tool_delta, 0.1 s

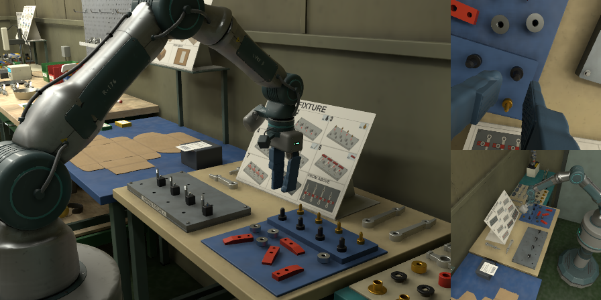R 123 453 1230, -3 100 4, -55 -5 83, 27. Base. Camera 560, -1 28 96, 100 3 0

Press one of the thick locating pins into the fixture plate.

R501500505
